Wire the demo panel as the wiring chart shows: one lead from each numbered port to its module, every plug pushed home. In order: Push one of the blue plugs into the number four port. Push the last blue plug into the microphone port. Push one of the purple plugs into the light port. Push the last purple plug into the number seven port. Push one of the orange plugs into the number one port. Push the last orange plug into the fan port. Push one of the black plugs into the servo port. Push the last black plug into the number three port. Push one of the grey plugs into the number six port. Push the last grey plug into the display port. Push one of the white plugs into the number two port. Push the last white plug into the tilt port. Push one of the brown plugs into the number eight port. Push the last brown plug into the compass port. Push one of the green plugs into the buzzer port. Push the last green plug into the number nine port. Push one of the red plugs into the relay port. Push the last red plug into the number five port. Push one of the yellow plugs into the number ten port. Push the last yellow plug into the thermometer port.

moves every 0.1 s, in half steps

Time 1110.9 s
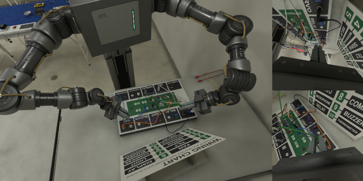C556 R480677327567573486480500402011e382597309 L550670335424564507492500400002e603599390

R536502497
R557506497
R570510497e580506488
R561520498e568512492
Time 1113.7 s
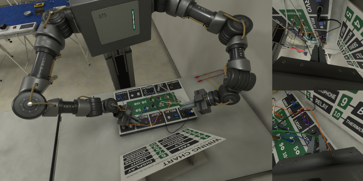C556 R493695324568572486480500402011e396611309 L550669335424564507492500400002e603599390

R500522500
R501522498
hold
R498508499
R498502499
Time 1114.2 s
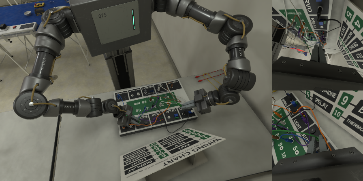C556 R493696324568572486480500402011e397611309 L550670335424564507492500400002e602599390

R500500500
hold
R500500500500500500500
hold
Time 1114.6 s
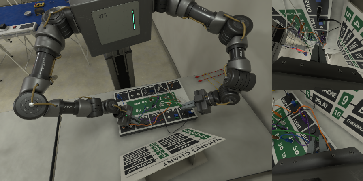C556 R493696324567573486480500402011e397611309 L550670335424564507492500400002e603599390

hold
R500500500500500500516
hold
hold
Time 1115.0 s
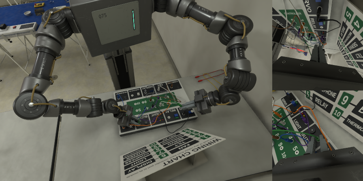C556 R493696324568572486480500402022e397611309 L550670335424564507492500400002e603599390

hold
hold
hold
R496496500
R491492501
